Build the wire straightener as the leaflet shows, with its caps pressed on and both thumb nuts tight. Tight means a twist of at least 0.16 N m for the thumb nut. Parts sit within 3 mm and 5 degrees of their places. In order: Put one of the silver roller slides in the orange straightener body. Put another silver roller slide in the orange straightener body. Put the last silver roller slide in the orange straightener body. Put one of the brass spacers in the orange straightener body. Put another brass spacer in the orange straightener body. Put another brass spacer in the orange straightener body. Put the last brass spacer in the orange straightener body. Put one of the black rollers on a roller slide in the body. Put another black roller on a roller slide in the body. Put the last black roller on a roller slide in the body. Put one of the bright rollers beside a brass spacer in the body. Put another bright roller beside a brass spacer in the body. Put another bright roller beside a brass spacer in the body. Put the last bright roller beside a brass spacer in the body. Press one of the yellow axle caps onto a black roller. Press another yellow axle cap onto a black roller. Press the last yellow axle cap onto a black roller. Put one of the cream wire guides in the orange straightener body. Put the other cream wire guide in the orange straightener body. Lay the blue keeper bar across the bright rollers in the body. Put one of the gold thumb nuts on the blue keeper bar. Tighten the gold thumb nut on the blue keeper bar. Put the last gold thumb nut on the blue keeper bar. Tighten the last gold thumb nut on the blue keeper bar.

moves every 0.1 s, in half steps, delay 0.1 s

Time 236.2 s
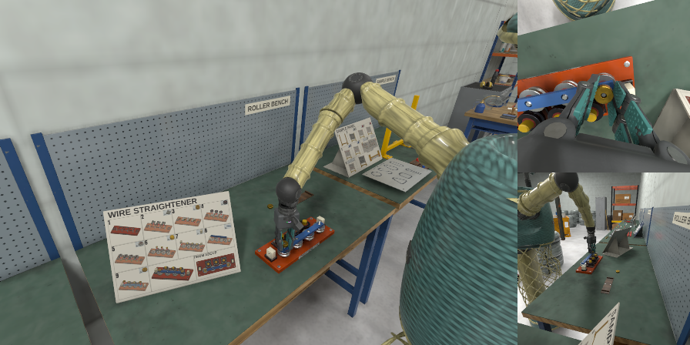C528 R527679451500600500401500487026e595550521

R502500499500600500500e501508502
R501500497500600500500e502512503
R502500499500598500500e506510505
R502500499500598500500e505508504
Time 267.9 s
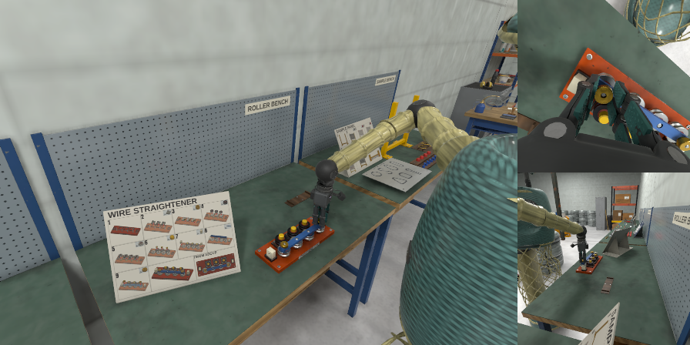C528 R567678487500600500442500419026e670577534

R500500500502600499500e500508500
R500500500502600499500
R502500499502598499500
R502500499502598499500
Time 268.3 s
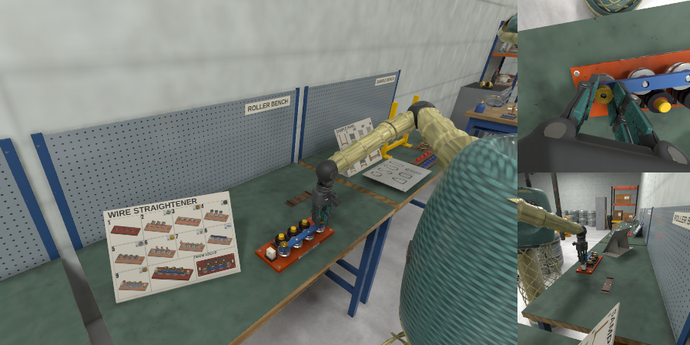C528 R567678487499600499402499481026e670578534

R502500499502600499500
R502500499502600499500e497508499
R502500499501598497500
R502500499501598497500
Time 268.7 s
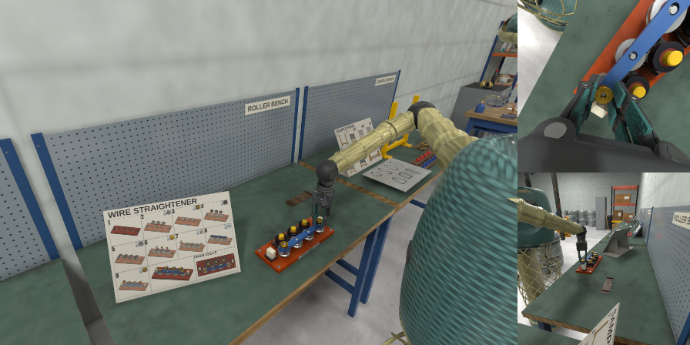C528 R567678487499600500415499553026e670579534

R502500499502600499500
R502500499502600499500
R503500498501598497500e501506502
R503500498501598497500
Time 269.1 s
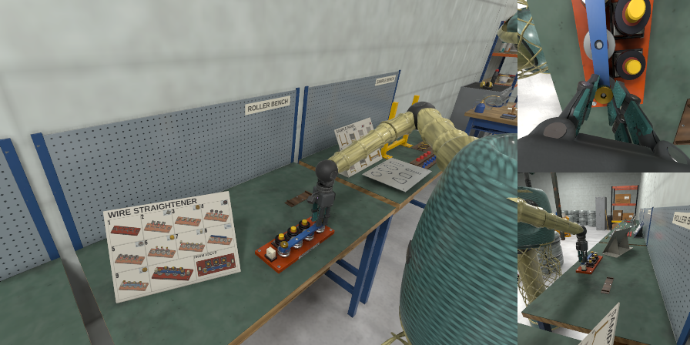C528 R567678487499600500475500597026e670579534

R503500498500600500500
R503500498500600500500
R503500498501598497500e500508500
R502500496501598497500
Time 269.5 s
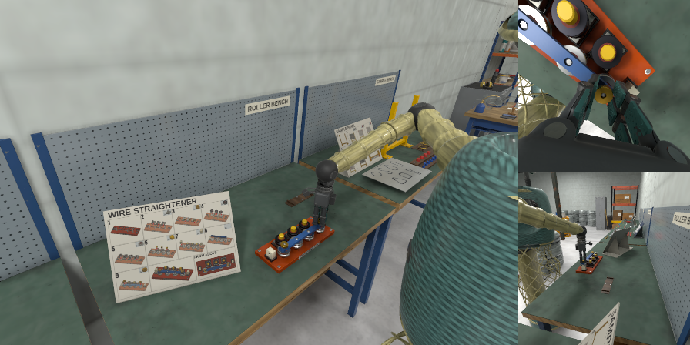C528 R567678488499600500548500588026e671580534

R502500496502598499500
R502500496500600500500
R502500496500600500500
R502500496502598499500
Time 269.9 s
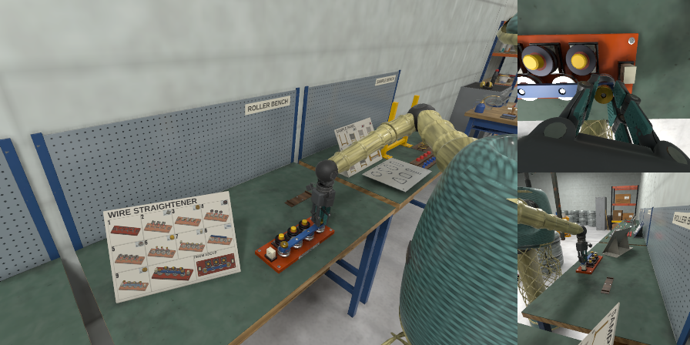C528 R567678488499600500595501531026e671581533

R502502496500598500500e500506500
R502502496500598500500
R502502496499580498500
R501500497499540498500
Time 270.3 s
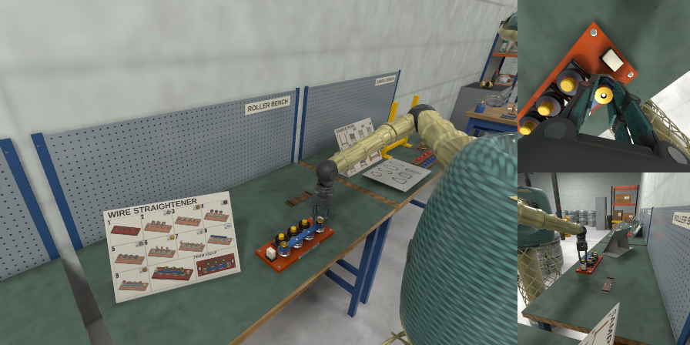C528 R567678488500600500591501458026e671581534

R501500497500512500500
hold
hold
R501502497499456498511
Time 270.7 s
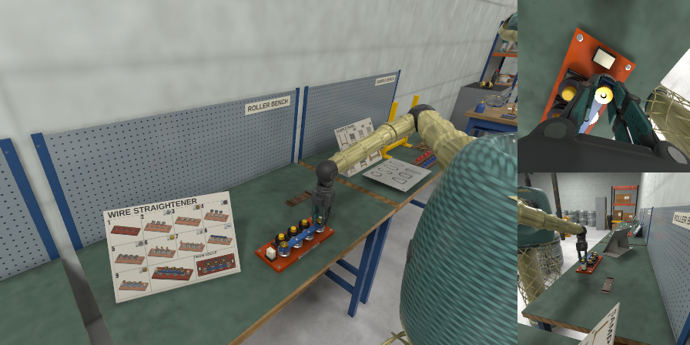C528 R567678488500600500581500442026e671581534

R501502497499414498500e501500502
R501502497500400500500
R501498497498402501500
R499498498499402498500
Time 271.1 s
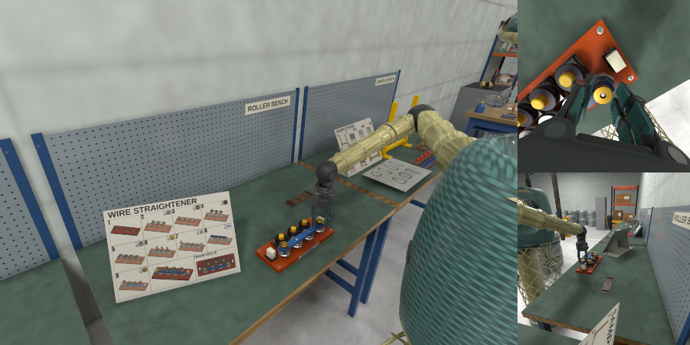C528 R567679487500600500599500489037e671581534

R499500498499402498500e496502501
R499498498500400500500
R500498500500402500500
R500498500500402500500
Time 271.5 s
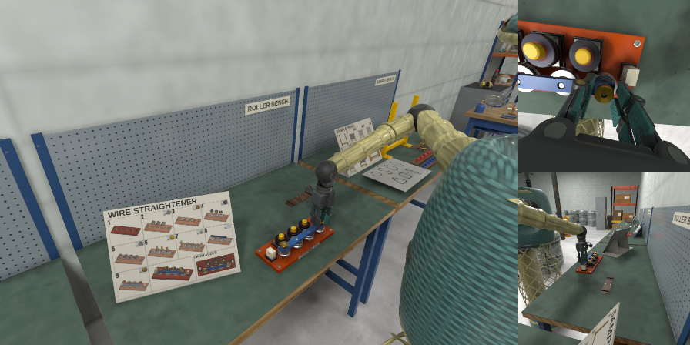C528 R567679487500600500580500560037e671581534

R499500498499402498500
R499500498499400498500
R500498500498400501500e504500499
R502500499498402501500
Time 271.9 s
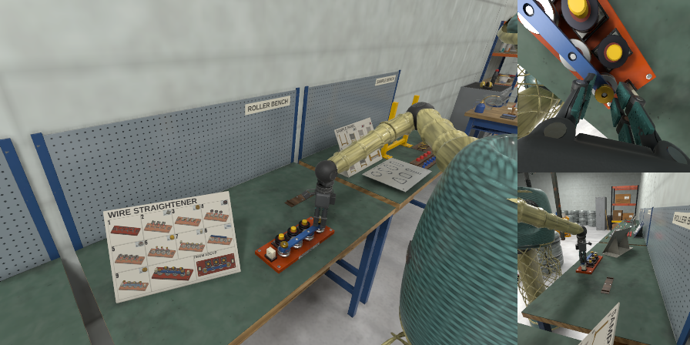C528 R567678487500600500517500598037e670579534

R502500499500402500500
R499500498500402500500e497502499
R499498498500402500500
R500498500500402500500
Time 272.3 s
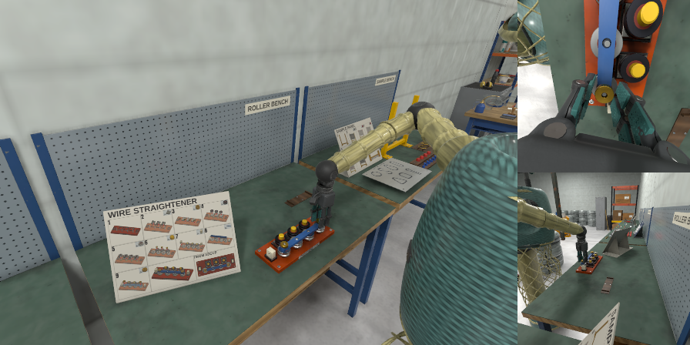C528 R567679487500600500445500584037e670579534

R499498498498400501500
R499500498497400499500
R499500498500402500500e497502499
R500500500500402500500
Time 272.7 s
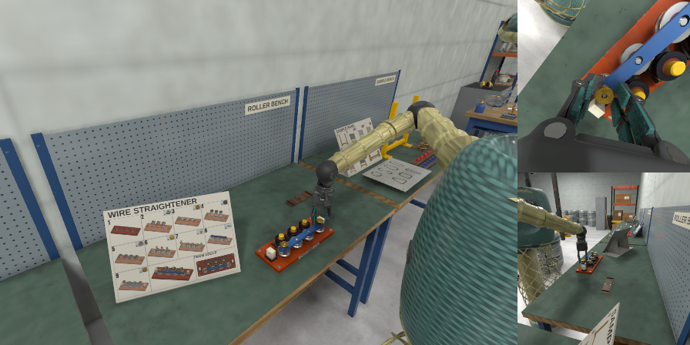C528 R567678487500600499403500523037e670578534

R502500499500402500500
R499498498500402500500
R499498498500402500500
R499498498500402500500e500500500
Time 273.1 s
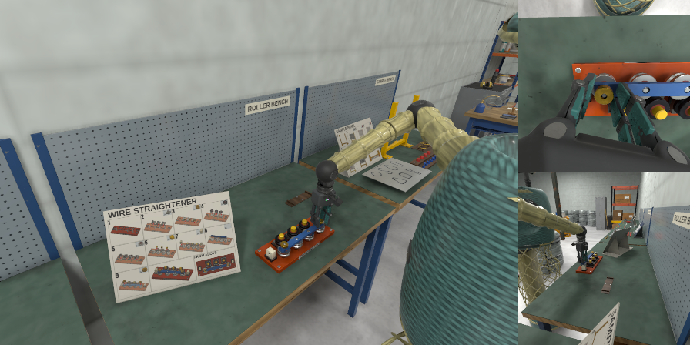C528 R567679487500600500413500451037e669577534

R500500500500400500500
R502500499499400498500
R499498498497402499500
R499500498498420501482e502500499
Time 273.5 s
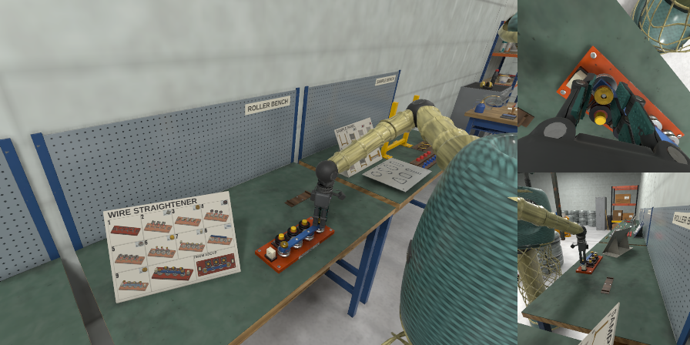C528 R567678487500600500471500404037e669576534

R500500500500458500500
R502500499500508500500
R501500497500558500500
R501500497502590499500e503510501
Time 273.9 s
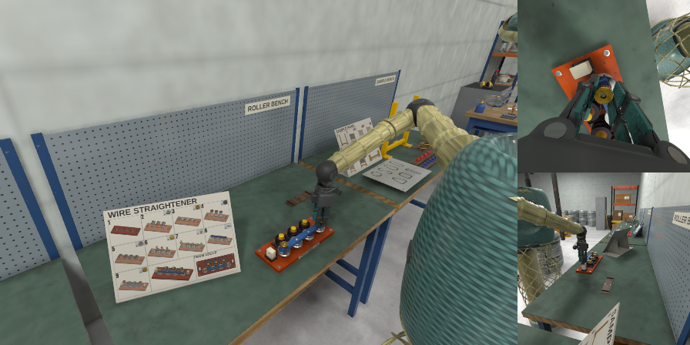C528 R567679488500600500502500400026e669576534

R501500497502598499500
R499500498500600500490
R499500498502600499500
R501500497502598499500
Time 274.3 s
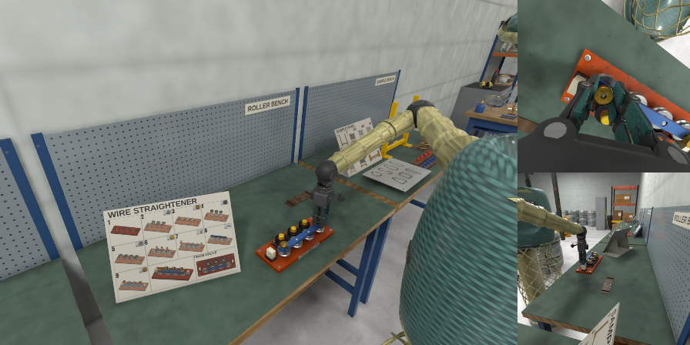C528 R567679487500600499436500423026e669577534

R502498499502598499500e504510499
R502498499502600499500
R502498499502600499500
R502498499502598499500
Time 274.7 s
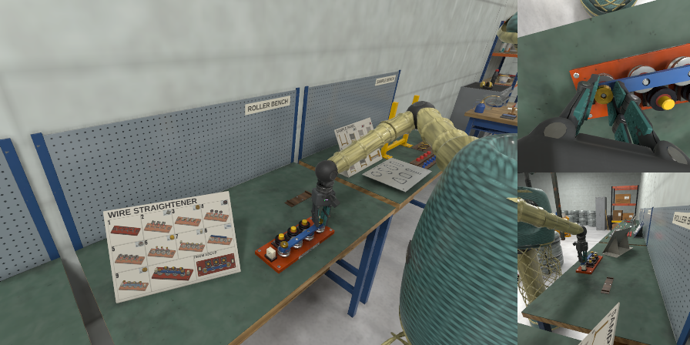C528 R567679487500600499401500488026e670578534

R502498499502598499500
R502498499502600499500e500504500
R502498499502600499500
R502498499502598499500
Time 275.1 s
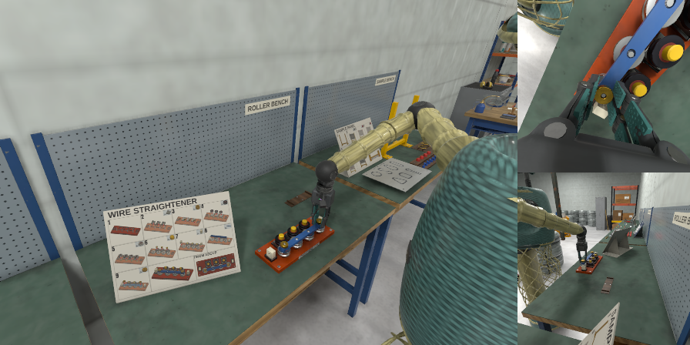C528 R567679487499600499414500551026e670579534

R502498499502598499500e500504500
R503498498502600499500
R503498498502600499500
R503498498501598497500e500508500
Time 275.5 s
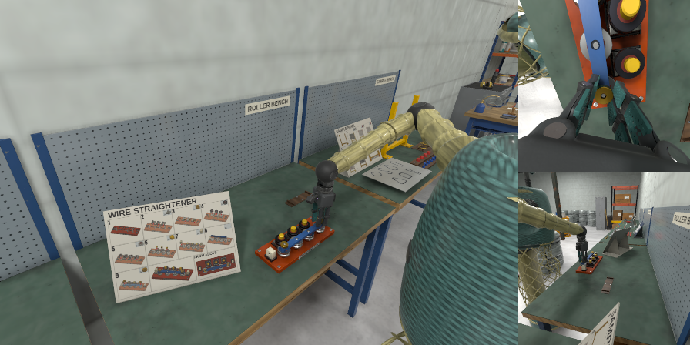C528 R567679487499600500482500598026e670579534

R503498498502598499500
R503498498502600499500
R503498498502600499500
R502498496502598499500
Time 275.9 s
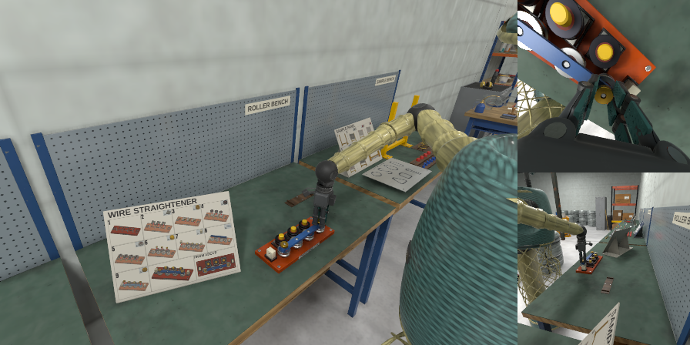C528 R567679488499600500554500584026e671580534

R502498496500598500500
R502498496500600500500e502510499
R502498496501600497500
R502498496500598500500
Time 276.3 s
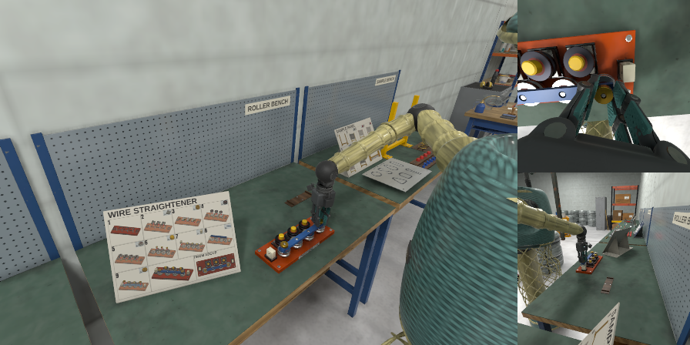C528 R567679488499600500597500524026e671581534

R502498496500598500500
R502498496499596498500
R501498497500566500500
hold
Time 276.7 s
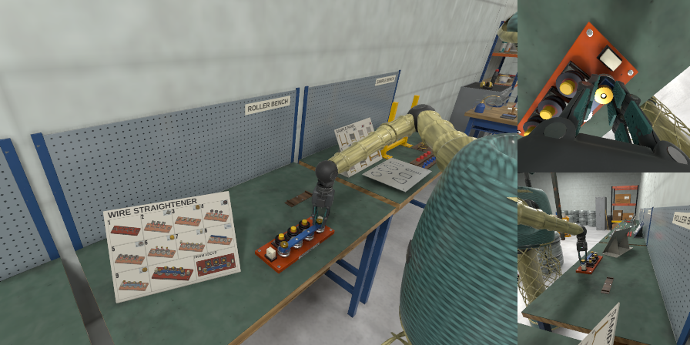C528 R567679488500600500588500452026e671581534

R501498497499504498500
hold
hold
R501498497500458500511
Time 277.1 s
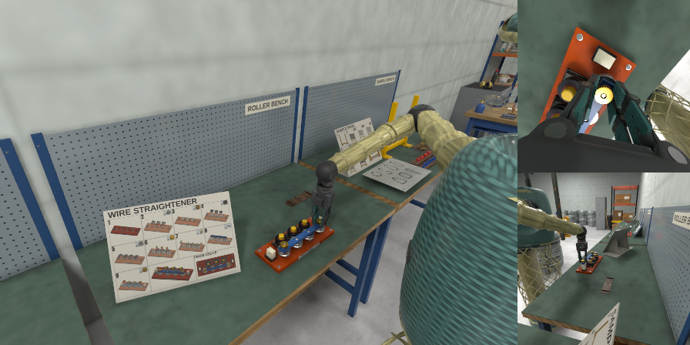C528 R567679488500600500582500442026e671581534

R501498497500416500500e500500500
R501498497499402498500
R501500497499400498500
R499500498500400500500e497502499
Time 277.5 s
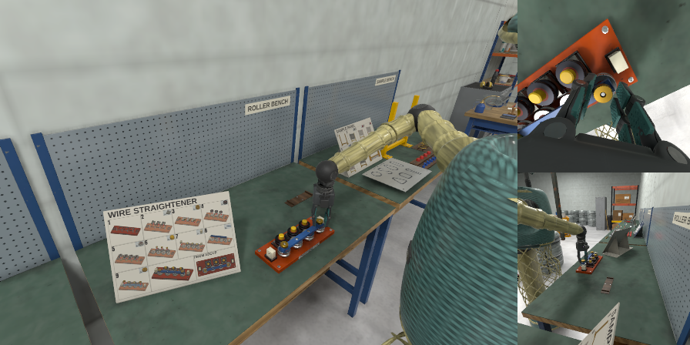C528 R567679487500600500600500498037e671581534

R500500500500402500500
R500498500499402498500
R499498498500402500500
R499500498500402500500
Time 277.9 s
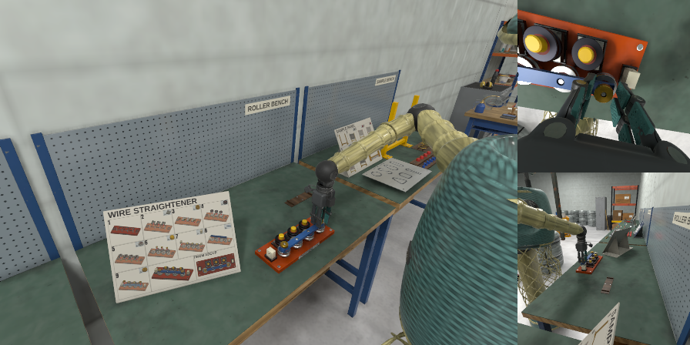C528 R567679487500600500574500567037e671581534

R500500500500400500500e500500500
R500498500499400498500
R502500499499402498500
R499500498498402501500
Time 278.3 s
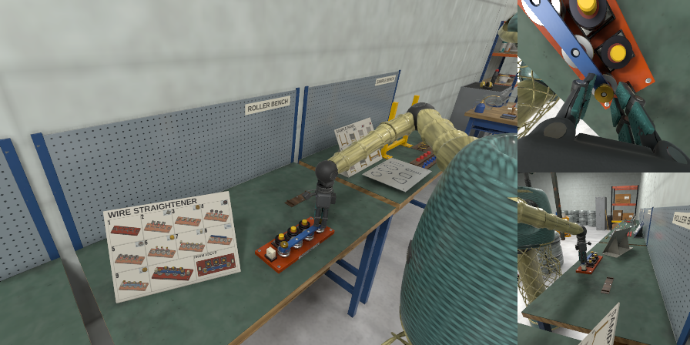C528 R567679487500600500508500600037e670580534

R499498498498402501500e504502499
R499498498500402500500
R500500500500402500500
R499500498500402500500
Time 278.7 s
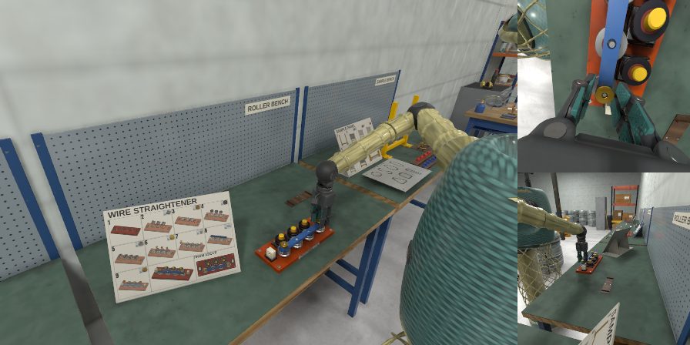C528 R567679487500600500438500578037e670579534

R501498497500402500500e500498500
R501498497500400500500
R500500500499400498500
R500500500499402498500e501496502
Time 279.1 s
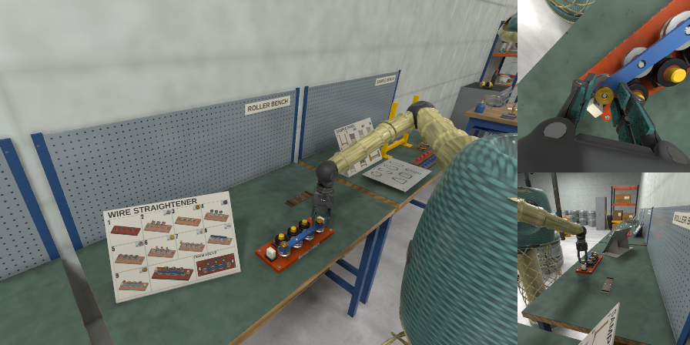C528 R567679487500600500401500514037e670578534

R499498498498402501500
R499498498498402501500
R500498500500402500500e497498499
R500500500500400500500
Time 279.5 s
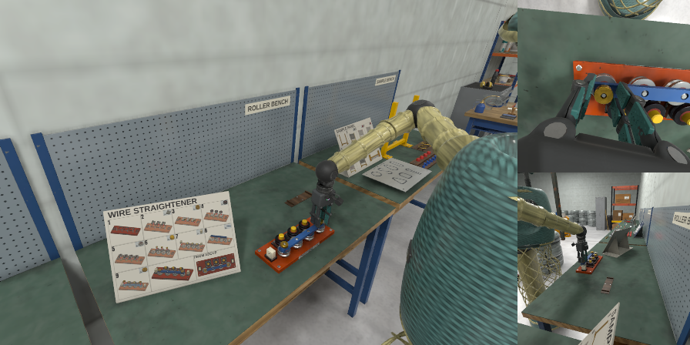C528 R567679487500600500418500443037e669577534

R499500498500400500500
R499498498500402500500
R499500498499402498500e498500501
R499500498499420498482
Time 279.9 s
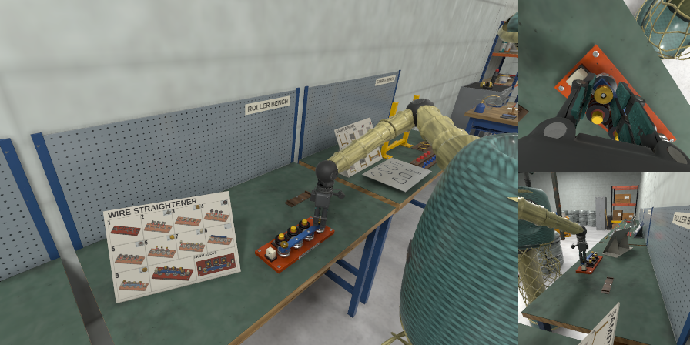C528 R567679487500600500470500404037e669576534

R500500500500460500500
R502500499500508500500
R501500497500558500500
R501500497500588500500
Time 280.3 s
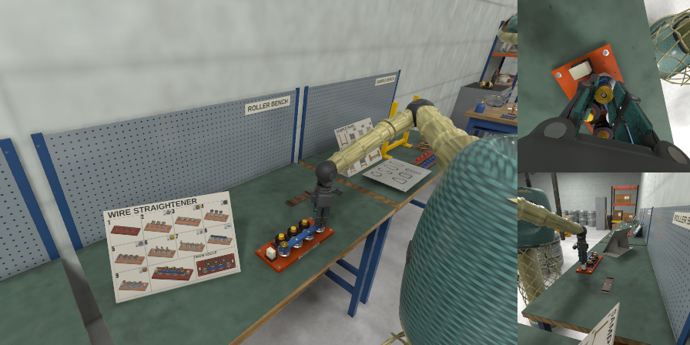C528 R567679487500600500496500400026e668576534

R501500497500600500500
R501500497500602500490e504510499
R501500497503602501500
R501500497503600501500
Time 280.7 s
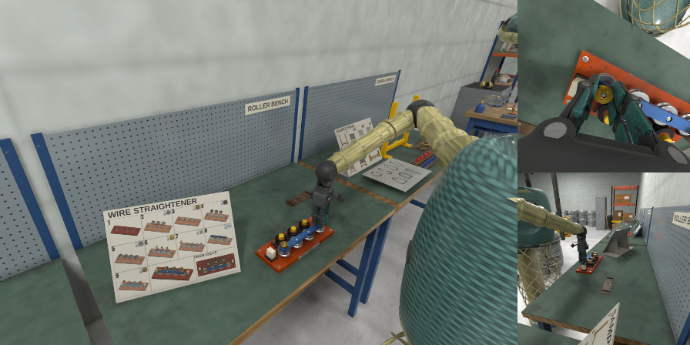C528 R567679487500600500430500429026e669577534

R501500497502600499500
R501500497502602499500e503510501
R501500497502602499500
R502500499502600499500
